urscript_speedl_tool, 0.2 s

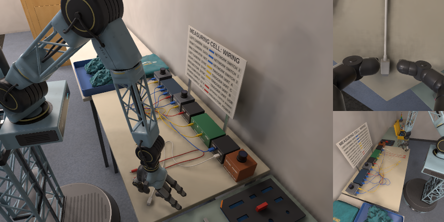R -50 879 559, 0 100 0, 95 0 -31, 24, tips 0 -25 158, 30 125 157, 0 22 160, -30 121 160. Base. Camera 909, 1 62 79, 100 -1 0

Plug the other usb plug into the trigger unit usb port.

speedl(in_tool([-0.003, -0.014, 0.061, 0.01, 0.00, -0.08]), a=5)
rq_move(226)
set_thumb([0.000, 0.006, 0.000])
set_index([0.000, 0.000, 0.000])
set_middle([0.000, -0.017, 0.000])
set_ring([0.000, 0.000, 0.000])
set_base([0.000, 0.000, 0.00])
